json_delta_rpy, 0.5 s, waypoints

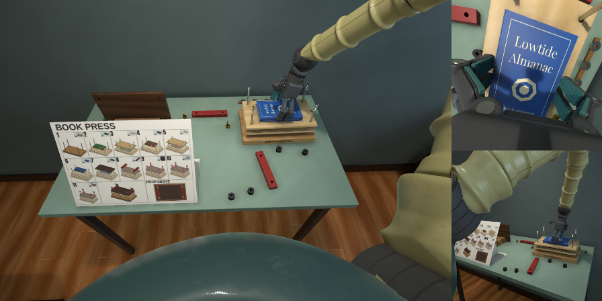R 750 -411 109, 4 21 -98, 98 -19 0, 112. Head -14 52. Camera 124 -21 723, 60 -15 -79, -25 -97 0

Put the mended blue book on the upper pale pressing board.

{"arm": {"position": {"x": -0.7, "y": 0.6, "z": 2.0}, "rotation": {"roll": -9.3, "pitch": 1.5, "yaw": -0.2}}}
